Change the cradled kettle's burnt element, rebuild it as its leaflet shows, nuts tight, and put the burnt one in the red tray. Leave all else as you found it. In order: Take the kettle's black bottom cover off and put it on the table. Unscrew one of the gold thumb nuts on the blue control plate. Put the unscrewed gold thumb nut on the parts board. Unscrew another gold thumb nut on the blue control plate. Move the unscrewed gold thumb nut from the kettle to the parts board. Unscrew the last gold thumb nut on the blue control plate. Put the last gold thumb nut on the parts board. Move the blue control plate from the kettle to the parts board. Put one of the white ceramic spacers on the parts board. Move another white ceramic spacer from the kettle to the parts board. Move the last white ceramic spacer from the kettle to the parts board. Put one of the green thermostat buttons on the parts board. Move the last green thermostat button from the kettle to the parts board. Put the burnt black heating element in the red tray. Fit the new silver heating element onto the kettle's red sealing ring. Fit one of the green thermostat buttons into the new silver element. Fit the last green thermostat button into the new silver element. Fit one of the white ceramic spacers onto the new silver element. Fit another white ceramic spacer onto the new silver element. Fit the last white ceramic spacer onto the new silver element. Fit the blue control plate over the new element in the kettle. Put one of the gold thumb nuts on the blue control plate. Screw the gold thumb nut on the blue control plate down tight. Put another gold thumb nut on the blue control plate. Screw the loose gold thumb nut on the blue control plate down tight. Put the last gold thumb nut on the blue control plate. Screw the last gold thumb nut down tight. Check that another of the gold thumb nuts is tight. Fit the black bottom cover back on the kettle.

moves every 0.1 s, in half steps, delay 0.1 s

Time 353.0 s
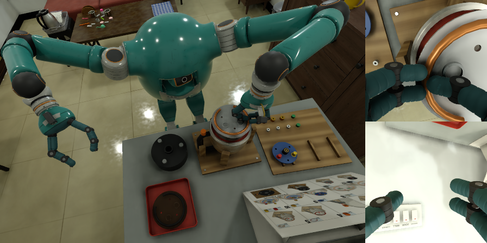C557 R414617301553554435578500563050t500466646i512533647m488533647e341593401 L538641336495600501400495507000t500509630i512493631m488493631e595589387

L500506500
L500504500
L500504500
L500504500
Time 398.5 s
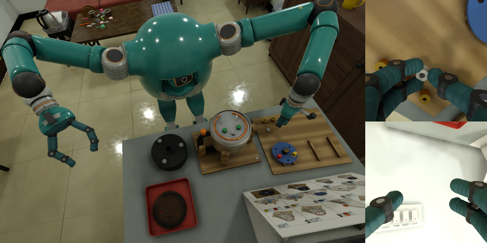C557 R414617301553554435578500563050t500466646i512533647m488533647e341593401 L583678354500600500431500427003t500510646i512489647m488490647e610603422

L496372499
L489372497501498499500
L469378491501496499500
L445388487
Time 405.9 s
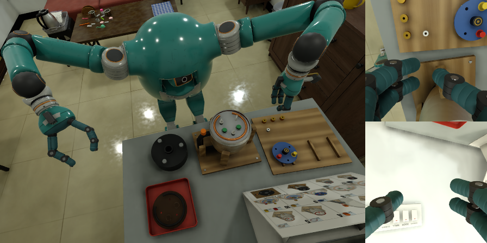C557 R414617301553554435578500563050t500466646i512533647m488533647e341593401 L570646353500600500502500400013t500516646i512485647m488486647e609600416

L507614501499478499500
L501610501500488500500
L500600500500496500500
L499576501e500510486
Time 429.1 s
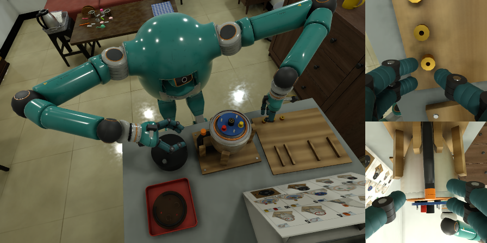C557 R479649328582554516481500598044t500469645i512530646m488530646e361610343 L571682365499600501490500400017t500517645i512483647m488484647e610603425

hold
R514512503
R530524505
R542532506
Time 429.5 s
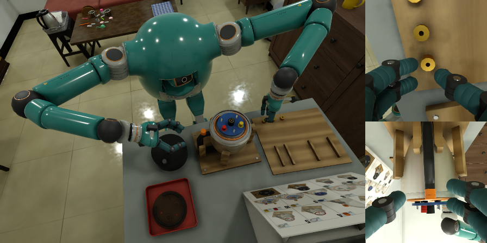C557 R480650328582554516481500598044t500469645i512530646m488530646e362610342 L571682365500600500490500400017t500517645i512483647m488484647e610603426

R548536506
R551538509
R551536509e546502467
R544532507
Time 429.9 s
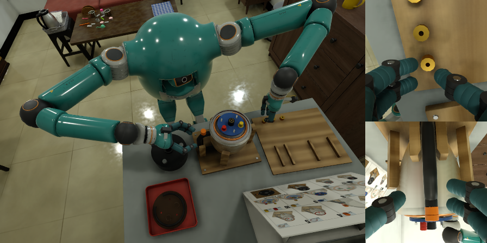C557 R490658330582554516481500598044t500469645i512530646m488530646e370613335 L571682365500600500490500400017t500517645i512483647m488484647e610603426

R534526506
R518516504
hold
R500500500
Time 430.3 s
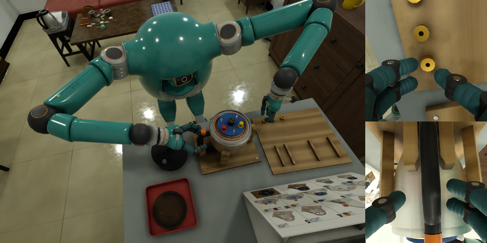C557 R498663331582554516481500598044t500469645i512530646m488530646e378614330 L571683365500600500490500400017t500517645i512483647m488484647e610602425

hold
Rt500504500i500495500m500495500
hold
Rt500504500
Rt500504500i500496500m500496500
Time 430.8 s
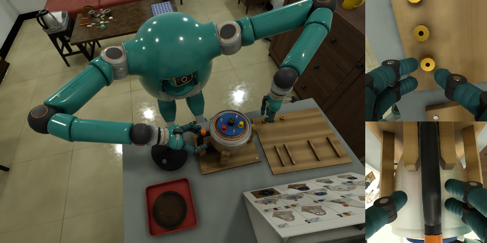C557 R498663331582554516481500598037t500472645i512526646m488526646e378614330 L571682365499600500490500400017t500517645i512483647m488484647e610602425

Rt500504500i500496500m500496500
Rt500504500i500496500m500496500
Rt500504500i500496500m500496500
Rt500504500i500496500m500496500
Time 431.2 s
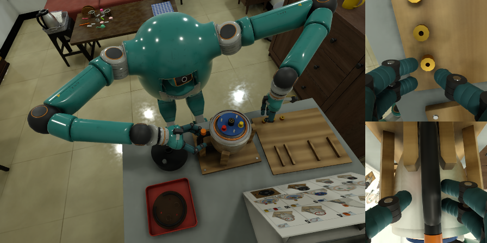C557 R498663331582554516481500598028t500477645i512522646m488522646e378614330 L571682365499600500490500400017t500517645i512483647m488484647e610602425

Rt500504500i500496500m500496500
Rt500504500i500499500m500496500
Rt500504500i500501500m500496500
Rt500504501i500501500m500496500
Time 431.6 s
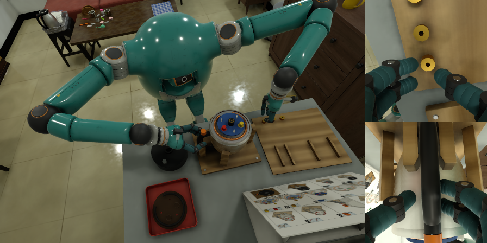C557 R498663331582554516481500598021t500481645i512520647m488518646e378614330 L571682365500600500490500400017t500517645i512483647m488484647e610602425

Rt500504501m500501500
Rt500504500m500501500
Rt500505500
Rt500505500
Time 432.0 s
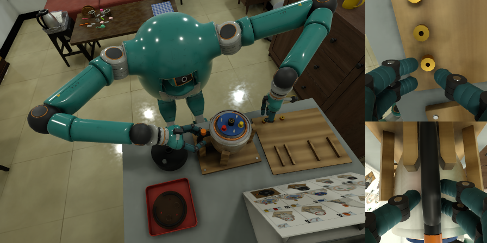C557 R498663331582554516481500598016t500486646i512521647m488518647e378614330 L571682365499600500490500400017t500517645i512483647m488484647e610602425

Rt500505500
Rt500505500
Rt500506497i500495498m500495498
Rt500520489i500483494m500483494
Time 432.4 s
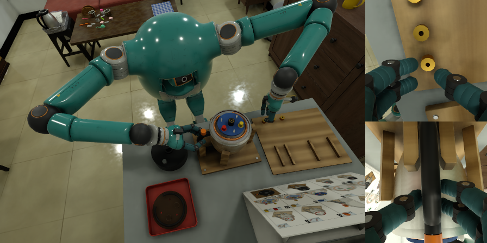C557 R498663331582554516481500598011t500491646i512521647m488518647e378614330 L571682365499600500490500400017t500517645i512483647m488484647e610602425

Rt500531478i500473488m500473487
Rt500532475i500470486m500471485
Rt500530477i500472486
Rm500477488
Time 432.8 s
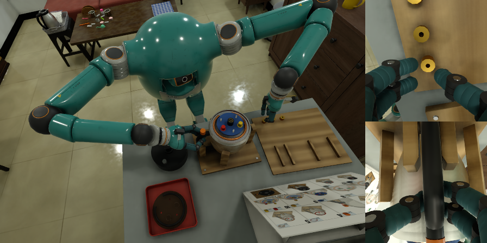C557 R500664331582554516481500598000t500501640i512511644m488507643e379614330 L571683365499600500491500400017t500517645i512483647m488484647e610602426

Rt500525481i500478489
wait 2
R484496498
R484498498t500526480i500478488
R482498498
hold
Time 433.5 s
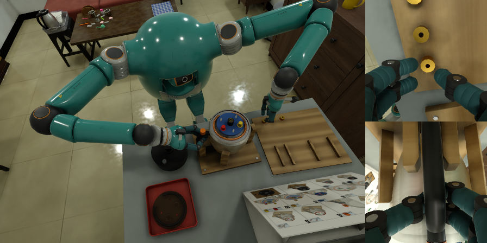C557 R500664331583554516481500598000t500501640i512509644m488506643e379614330 L571683365499600500491500400017t500517645i512483647m488484647e610602425

hold
R487498498
R490498498
R490498498t500526480m500479488
Ri500478488
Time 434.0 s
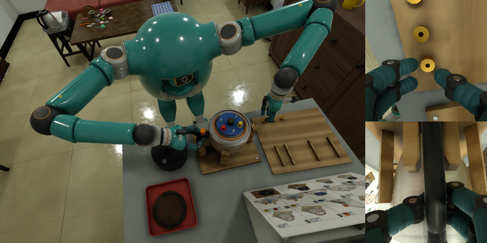C557 R500664331583554516481500598000t500503640i512509644m488506643e379614329 L571683365499600500490500400017t500517645i512483647m488484647e610602425

R489496500t500525481
hold
Ri500478488m500478488
R490496498
hold
R492496497
Ri500477488
R490496498
hold
L497498500500502500500
Rt500525481 L499500499500516500500
L500502500500528500500
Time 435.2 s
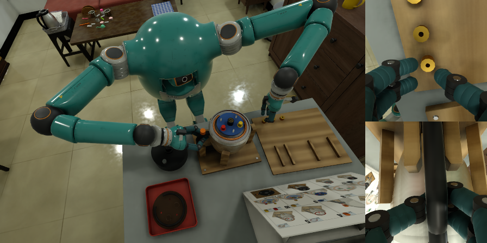C557 R500664331582554516481500598000t500504640i512508644m488505643e380614329 L571682365499600500488500401017t500517645i512483647m488484647e610602425

L499502501500522500500
Rt500525480i500477487m500478487
Rm500477487
hold
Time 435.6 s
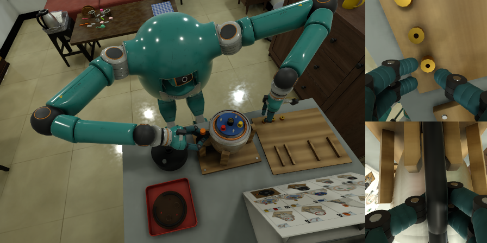C557 R500664331582554516481500598000t500504640i512508644m488505643e380614329 L571683365499600500476500403017t500517645i512483647m488484647e610602425

hold
hold
L497498500
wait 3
L496512496499500499500
L494526491
L497534494
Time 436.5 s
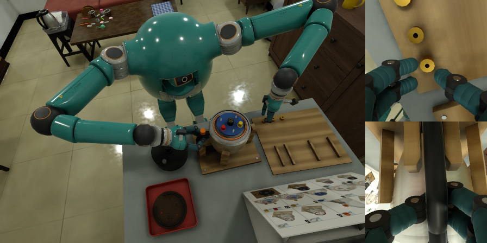C557 R500664331582554516481500598000t500504640i512508644m488505643e380614329 L571685365500600500476500403017t500517645i512483647m488484647e610604423

L499530499
L499518501
hold
L497500500
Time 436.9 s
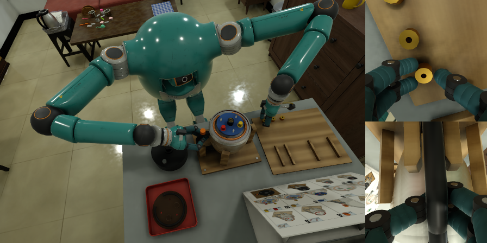C557 R500664331582554516481500598000t500504640i512508644m488505643e380614329 L571690364500600500476500403017t500517645i512483647m488484647e611605422

Lt500496500i500505500m500504500
Lm500505500
Lt500496500i500506500m500505500
Lt500501500i500501499m500505500
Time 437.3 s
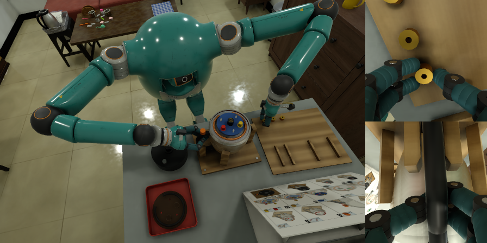C557 R500664331582554516481500598000t500504640i512508644m488505643e380614329 L571690364500600500476500403012t500515646i512486647m488486647e611605422

Lt500497499i500503499m500502499
Lt500493497i500506497m500504498
Lt500489496i500508497m500505497
Lt500492497i500507498m500504499
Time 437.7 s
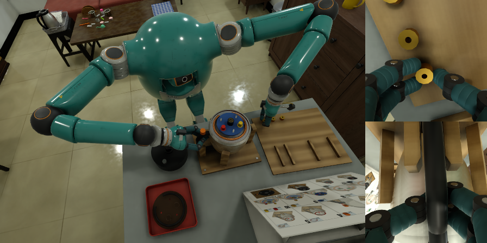C557 R500664331582554516481500598000t500504640i512508644m488505643e380614329 L571690364500600500476500403010t500514645i512487647m488489646e611605422

Lm500503499
L497494500
L499490499t500493497i500508497m500504498
L500486500
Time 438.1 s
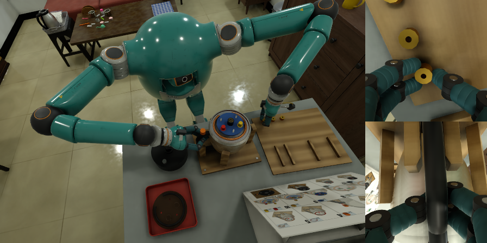C557 R500664331582554516481500598000t500504640i512508644m488505643e380614329 L570689364500600500476500403009t500514645i512486647m488489646e611605422

L500482500t500492497
L497476500i500509497
L497474500m500504499
L499484501t500491497
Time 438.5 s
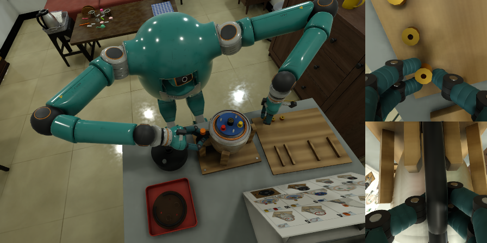C557 R500664331582554516481500598000t500504640i512508644m488505643e380614329 L571685364500600500476500403009t500514645i512487647m488489646e610604423

hold
Lm500505498
Li500510496
L497494500
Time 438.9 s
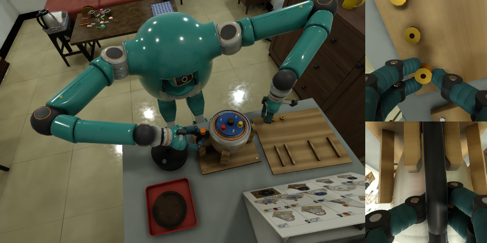C557 R500664331582554516481500598000t500504640i512508644m488505643e380614329 L571684364500600500476500403008t500513645i512487647m488489646e610603424

L499472499
L499444499t500491496
L499414499
L499390499
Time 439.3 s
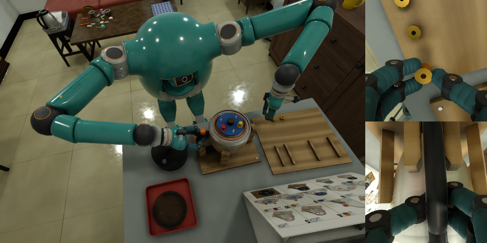C557 R500664331582554516481500598000t500504640i512508644m488505643e380614329 L571673364500600500476500403008t500513645i512487647m488489646e609601427

L496380499500502500500t500490496m500506498
L490378496501504499500
L477378491501506499500
L461386483
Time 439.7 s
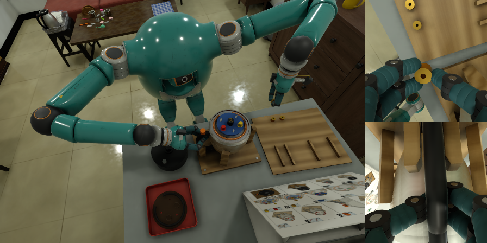C557 R500664331582554516481500598000t500504640i512508644m488505643e380614329 L569646363500600499474499404008t500513645i512487647m488489646e609598426

L432410471500506500500e490490407
L407438459501508499500e479480384
L393464454501506499500e466480374
L385488451501506501500e453482375
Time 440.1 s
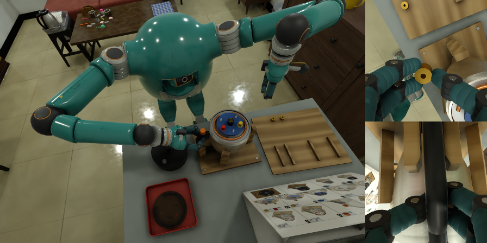C557 R500664331582554516481500598000t500504640i512508644m488505643e380614329 L551632356500600500469500405008t500513645i512487647m488489646e605595402

L382500451500506500500
L385500451500506500500
L390500454500506500500
L401502459499506501500
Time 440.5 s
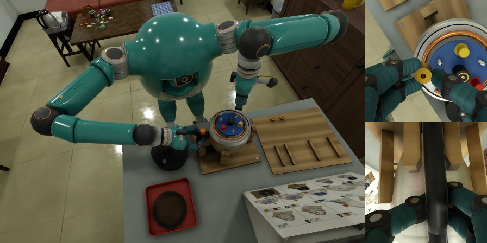C557 R500664331582554516481500598000t500504640i512508644m488505643e380614329 L526632345501600501465501406008t500513645i512487647m488489646e590592377

L427508471499504501500
L454512481499504501500e469496471
L476508490
hold
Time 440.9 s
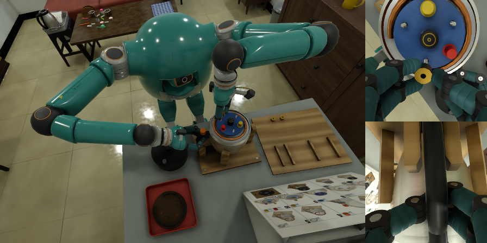C557 R500664331582554516481500598000t500504640i512508644m488505643e380614329 L515633340500600500462500407008t500513645i512487647m488489646e583592369

hold
L499500501
L499502501
L500508500
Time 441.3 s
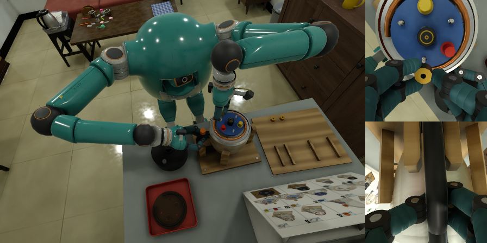C557 R500664331582554516481500598000t500504640i512508644m488505643e380614329 L515634340500600500462500407008t500513645i512487647m488489646e582592369

L500514500
L500516500
L500514500
L500512500
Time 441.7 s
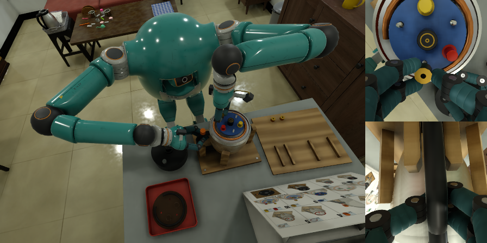C557 R500664331582554516481500598000t500504640i512508644m488505643e380614329 L516637340500600500462500407008t500513645i512487647m488489646e583593369

L497508500
L497506500
L497506500i500511495m500505498
L497506500
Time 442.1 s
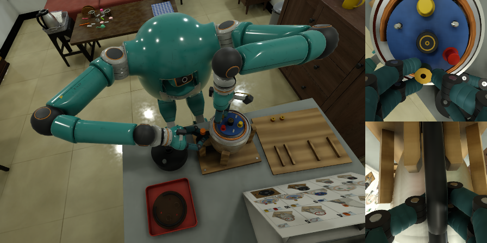C557 R500664331582554516481500598000t500504640i512508644m488505643e380614329 L516639340500600500462500407008t500513645i512487647m488489646e583594369

L497506500
L497506500
L499506501
L499504501t500494497i500508497m500502499
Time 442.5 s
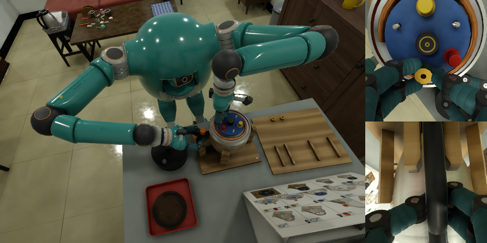C557 R500664331582554516481500598000t500504640i512508644m488505643e380614329 L516640340500600500462500407008t500513645i512487646m488489646e584595368

L497502500
hold
hold
L497500500501500499500
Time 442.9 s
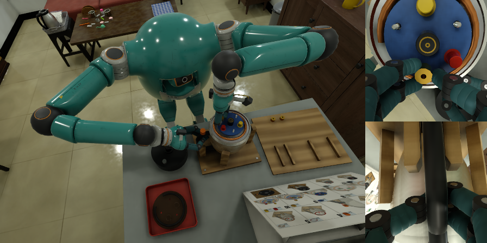C557 R500664331582554516481500598000t500504640i512508644m488505643e380614329 L516641340500600500462500407008t500514645i512487647m488489646e584595368

L497502500501504499500
L497502500500526500500
L497500500500548500500
L496500501500558500500
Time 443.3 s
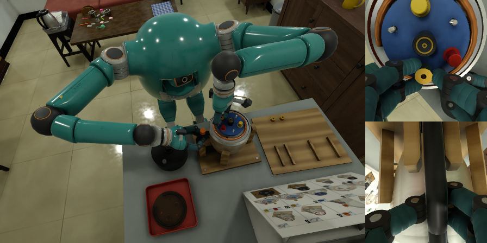C557 R500664331582554516481500598000t500504640i512508644m488505643e380614329 L516641340500600500450500413008t500514645i512487647m488489646e583596368

L497500503500556500500
L499500501500534500500
L497500500500512500500t500495498i500506498m500502500
Lt500498500i500502500m500501500
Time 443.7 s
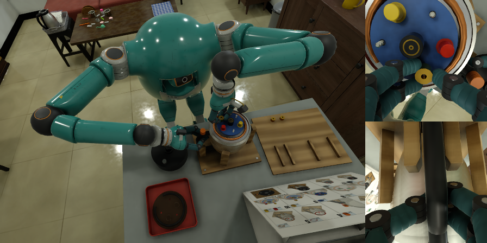C557 R500664331582554516481500598000t500504640i512508644m488505643e380614329 L516641340500600500425500433009t500514645i512487647m488489646e583598367

Lt500501500i500499500m500499500
Lt500502500i500498500m500498500
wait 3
Lt500499500
hold
hold
L497494500
L497488500
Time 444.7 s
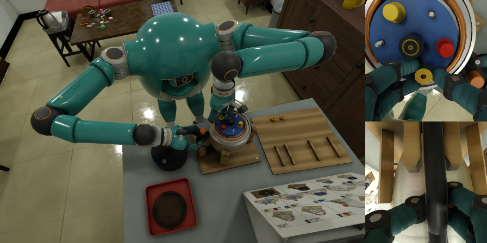C557 R500664331582554516481500598000t500504640i512508644m488505643e380614329 L516641340500600500426500433013t500515645i512484647m488487646e583598367

L497482500m500499500
L497478500500494500500t500497500i500505500m500503500
L497484500501458499500t500496501i500506500m500504501e500478508
L497492500501416499500
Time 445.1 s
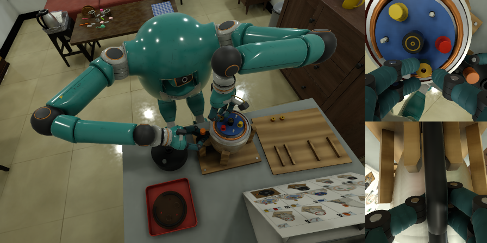C557 R500664331582554516481500598000t500504640i512508644m488505643e380614329 L515637340500600500435500424008t500513645i512488647m488488647e583595368

L499494501499398499500t500495500i500506500m500505500
L499494501499396499500t500494500i500506500m500506500
L499494499500394500500t500494500i500506500
L499492499500394500500t500496498i500504498m500504498e498476513
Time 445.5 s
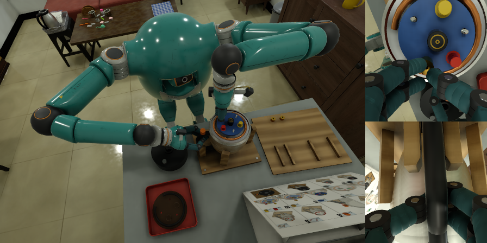C557 R500664331582554516481500598000t500504640i512508644m488505643e380614329 L516636340500600500507500400000t500507646i512494647m488494647e583591370

L499492501500394500500t500491496i500507497m500508497e498472516
L499492501499394499500t500491496i500507497m500508497
L500496500500394497500t500490496i500508497m500508497
L500498500501396499500t500491496
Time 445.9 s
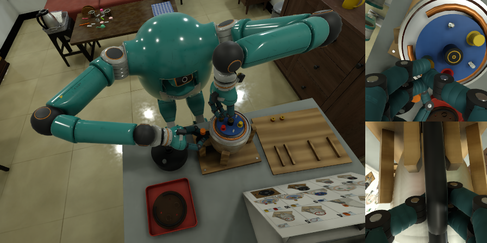C557 R500664331582554516481500598000t500504640i512508644m488505643e380614329 L516634340500600500576500435000t500504645i512497646m488497646e582585373

L500500500500396500500t500494497i500505498m500505498
L500502500499400499500e500480514
L499502501500428500500
L497500500500456500500
